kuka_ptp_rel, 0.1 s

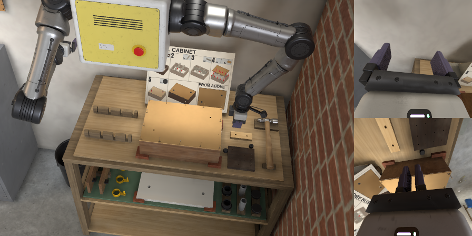R joints 28 85 -114 116 8 -30 -5, 71 -468 182, 0 0 -100, -100 0 0, 12. L joints -54 7 18 140 36 -12 158, 249 342 392, 97 5 -22, 3 -100 -8, 94. Torso joints 612. Base. Camera -1106 -267 1416, 69 4 -73, 11 -99 5

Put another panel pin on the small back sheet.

R: PTP_REL {A1 -1.41, A2 0.79, A3 -0.14, A4 -2.20, A5 -3.66, A6 2.98, A7 3.01}
R: GRIP(15.9)
